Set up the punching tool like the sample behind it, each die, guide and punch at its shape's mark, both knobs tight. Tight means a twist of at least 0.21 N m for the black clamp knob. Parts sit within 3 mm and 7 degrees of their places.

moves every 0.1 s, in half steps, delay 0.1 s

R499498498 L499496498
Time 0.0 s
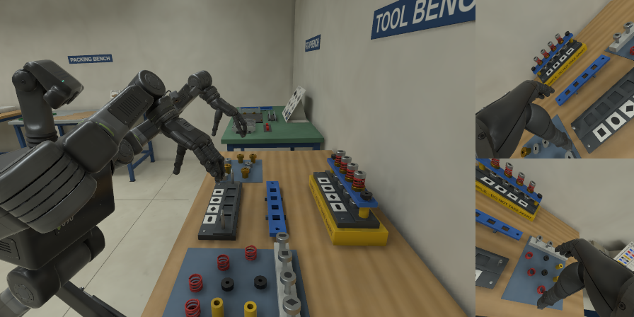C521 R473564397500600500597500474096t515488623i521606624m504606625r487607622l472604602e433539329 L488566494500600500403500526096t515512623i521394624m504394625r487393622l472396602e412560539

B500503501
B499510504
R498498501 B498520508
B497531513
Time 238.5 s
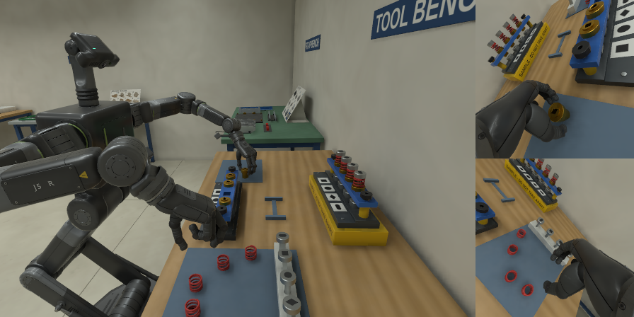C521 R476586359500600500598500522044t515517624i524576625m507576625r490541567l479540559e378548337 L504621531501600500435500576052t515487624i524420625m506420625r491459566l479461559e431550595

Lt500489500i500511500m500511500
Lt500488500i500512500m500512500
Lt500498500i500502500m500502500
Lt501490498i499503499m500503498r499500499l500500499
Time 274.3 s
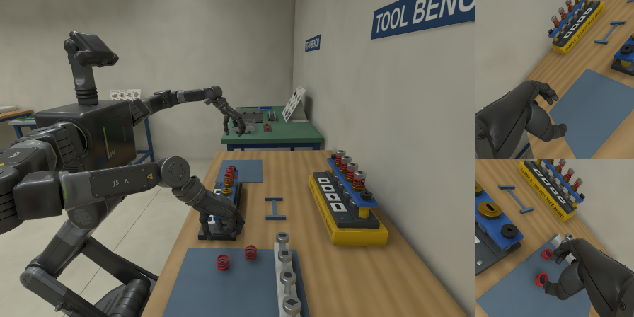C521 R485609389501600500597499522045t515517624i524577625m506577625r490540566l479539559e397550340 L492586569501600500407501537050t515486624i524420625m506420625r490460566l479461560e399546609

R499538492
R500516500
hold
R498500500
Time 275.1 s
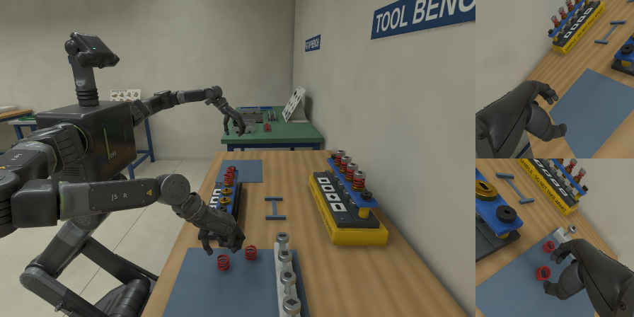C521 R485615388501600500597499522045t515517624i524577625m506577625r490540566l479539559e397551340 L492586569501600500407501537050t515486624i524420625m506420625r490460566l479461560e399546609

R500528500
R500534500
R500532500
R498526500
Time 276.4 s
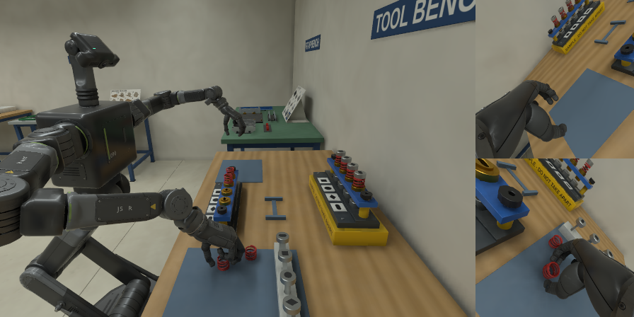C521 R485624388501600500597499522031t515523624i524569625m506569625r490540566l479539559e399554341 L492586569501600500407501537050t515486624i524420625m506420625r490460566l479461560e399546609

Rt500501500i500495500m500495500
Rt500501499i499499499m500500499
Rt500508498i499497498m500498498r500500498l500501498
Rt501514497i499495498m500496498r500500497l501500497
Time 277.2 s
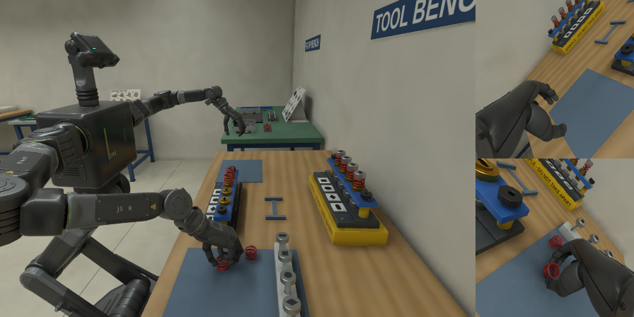C521 R485624388501600500597499522026t515525624i524567625m507567625r490540561l479540555e399554341 L492586569501600500407501537050t515486624i524420625m506420625r490460566l479461560e399546609

R500492500r500500497l500500498
R500478500
R498464498r500501498l500501498
R500454498
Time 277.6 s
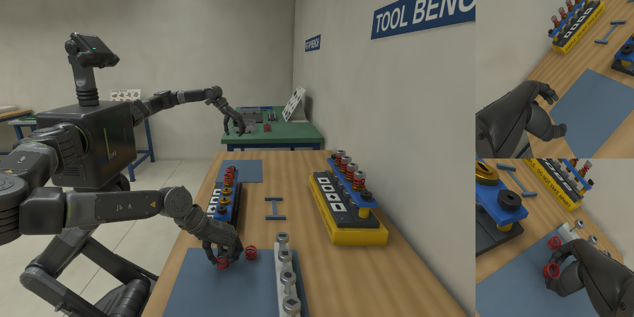C521 R485621388501600500597499522026t515525624i524567625m507567625r491540558l479540553e398553341 L492586569501600500407501537050t515486624i524420625m506420625r490460566l479461560e399546609

R500456500500500502500
R500470502r499501499l500501499
hold
R498498500
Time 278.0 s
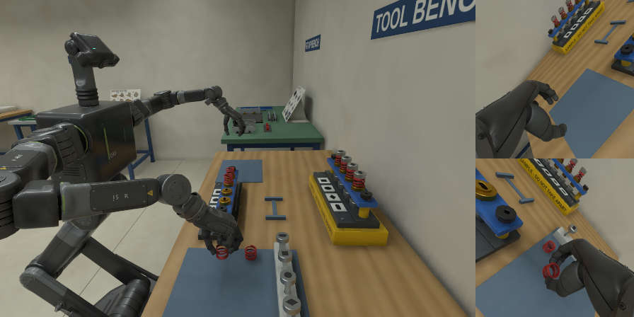C521 R485615389500600500597500522026t515525624i524567625m507567625r490541557l478541551e397551340 L492586569501600500407501537050t515486624i524420625m506420625r490460566l479461560e399546609

Rr500501499
hold
hold
hold
R502500500
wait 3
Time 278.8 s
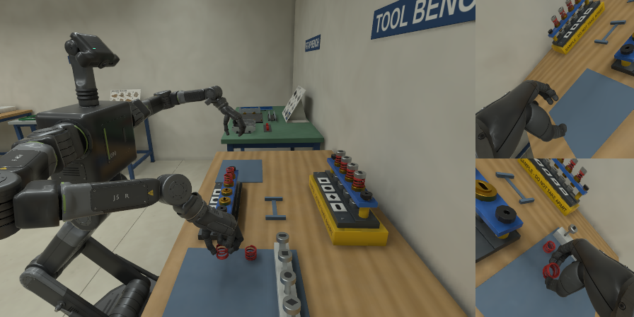C521 R485615389500600500597500522026t515525624i524567625m507567625r490542556l478541551e398551341 L492586569501600500407501537050t515486624i524420625m506420625r490460566l479461560e399546609

R498470500
R498438502
R500408516e502470502
R499404538e515466506
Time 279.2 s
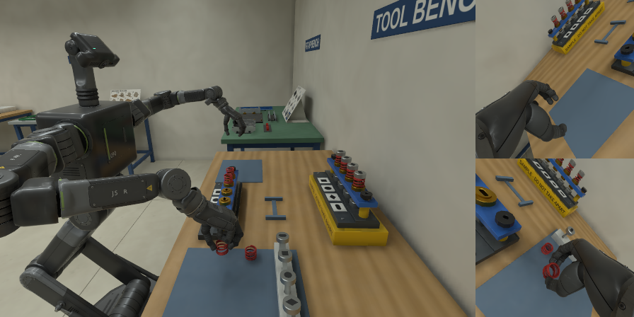C521 R485607389500600500597500522026t515525624i524567625m507567625r490542556l478541551e397549340 L492586569501600500407501537050t515486624i524420625m506420625r490460566l479461560e399546609

R502422572502500500500e536468515
R500456603e558476525
R502484619
R502496621
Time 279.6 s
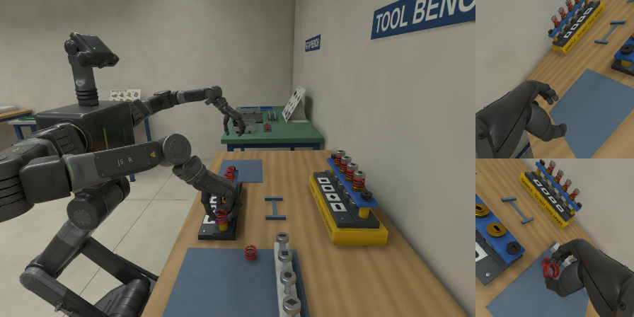C521 R485595405500600501597499522026t515525624i524567625m507567625r490542556l478541551e407543345 L492586569501600500407501537050t515486624i524420625m506420625r490460566l479461560e399546609

R502502623
R500502623502500500500e587486559
R501504625e588486569
R500504621502500500500e583486574
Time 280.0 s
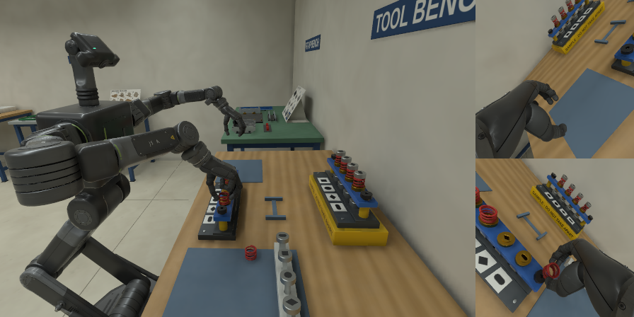C521 R486595429500600502597500522026t515525624i524567625m507567625r490542556l478541551e424541356 L492586569501600500407501537050t515486624i524420625m506420625r490460566l479461560e399546609

R499506613e577492580
R499504601e564496572
R500508573502500500500e546500558
R498514545
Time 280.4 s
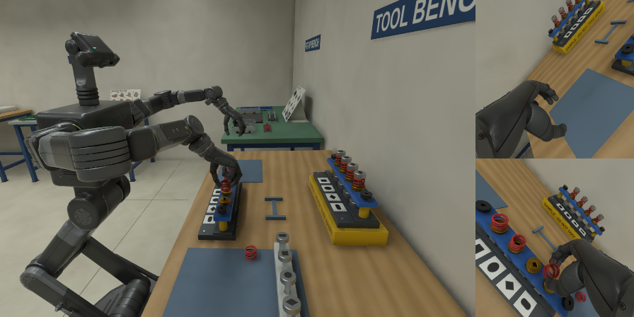C521 R486596451500600502597500522026t515525624i524567625m507567625r490542556l478541551e437540371 L492586569501600500407501537050t515486624i524420625m506420625r490460566l479461560e399546609

R498508518
hold
hold
hold
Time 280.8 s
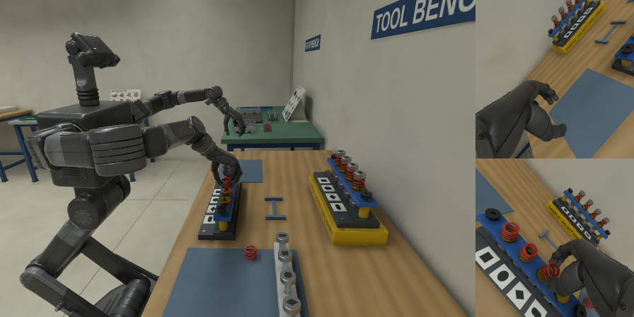C521 R486598455500600502598500522026t515525624i524567625m507567625r490542556l478541551e439540373 L492586569501600500407501537050t515486624i524420625m506420625r490460566l479461560e399546609

hold
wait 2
R497498496
hold
hold
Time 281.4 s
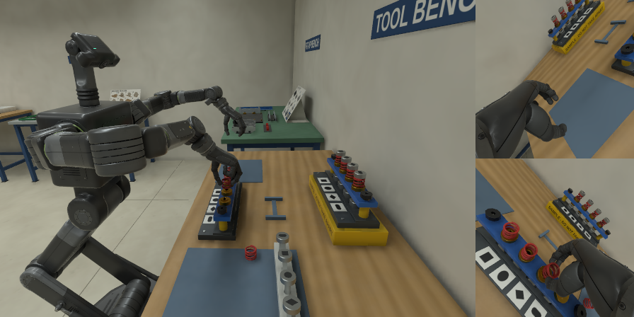C521 R486598455500600503597499522026t515525624i524567625m507567625r490542556l478541551e439540373 L492586569501600500407501537050t515486624i524420625m506420625r490460566l479461560e399546609

hold
R498502498
R498506498498500502500
R498508498
R498506498
R498506498
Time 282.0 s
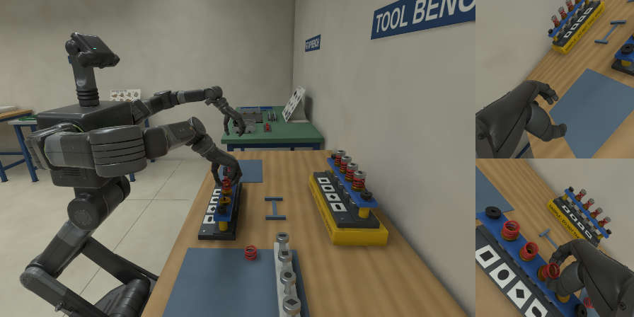C521 R486600455499600502597501522026t515525624i524567625m507567625r490542556l478541551e439541373 L492586569501600500407501537050t515486624i524420625m506420625r490460566l479461560e399546609

R498508498
R498508498
R498506498
Rt502513497m499495499r500501499
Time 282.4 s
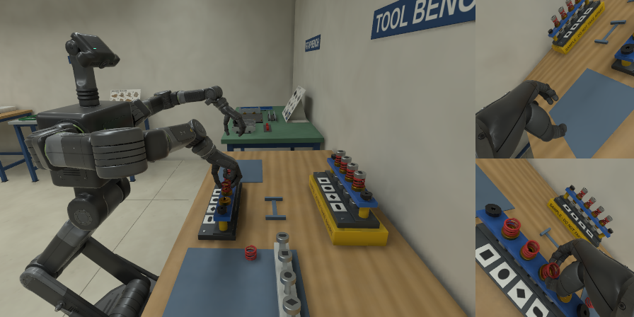C521 R486601455499600502597501522026t515525624i524567625m507567625r490542556l478541551e439542373 L492586569501600500407501537050t515486624i524420625m506420625r490460566l479461560e399546609

hold
hold
Rt501506499i500496499m500497499
Rt499500500i500499500m501500500
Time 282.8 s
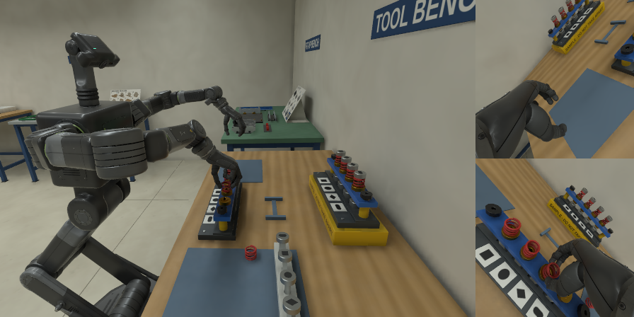C521 R486601455499600502597500522027t516525624i524567625m506567625r490543556l478541551e439542373 L492586569501600500407501537050t515486624i524420625m506420625r490460566l479461560e399546609

Rt500499500i500501500m501501500
Rt500499500i500502500m500502500
Rt500498500i500503500m500503500
Rt500498500i500503500m500503500
Rt500495500i500507500m500506500r500500503l500500502
